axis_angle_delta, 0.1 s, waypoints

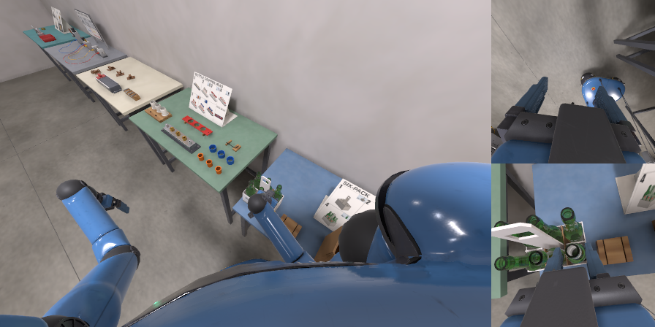R 402 -244 221, 35 -50 -80, -82 -57 0, 45. L 520 481 253, 0 0 -100, 0 -100 0, 94. Base. Head -16 54. Camera 101 -21 988, 57 -17 -80, -28 -96 0

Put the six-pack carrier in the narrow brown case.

right position: -0.3 -0.4 4.9; rotation: -0.22 -0.12 -0.97 8.5; gripper: 4.1
left position: 0.0 0.0 0.0
base: 0.0 0.0 0.0
